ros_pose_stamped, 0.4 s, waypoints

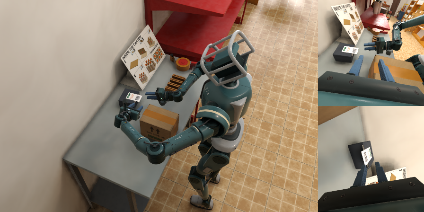R 527 -46 977, 96 11 -26, 25 4 97, 26. L 502 155 1103, -2 -90 -43, -100 2 0, 44. Base. Camera -46 1085 2432, 25 -58 -78, -92 -39 -1
right_pose: {position: {x: 0.5269, y: -0.0460, z: 0.9767}, orientation: {x: 0.525, y: 0.594, z: 0.455, w: 0.406}}
right_gripper: {position: 0.0261}
left_pose: {position: {x: 0.5019, y: 0.1548, z: 1.1033}, orientation: {x: 0.592, y: -0.603, z: 0.374, w: 0.382}}
left_gripper: {position: 0.0438}
base: {forward: 0.0000, left: 0.0000, turn_left: 0.000}

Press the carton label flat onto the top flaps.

right_pose: {position: {x: 0.5314, y: -0.0327, z: 0.9712}, orientation: {x: 0.515, y: 0.576, z: 0.473, w: 0.424}}
right_gripper: {position: 0.0242}
left_pose: {position: {x: 0.5017, y: 0.1548, z: 1.1036}, orientation: {x: 0.592, y: -0.602, z: 0.374, w: 0.383}}
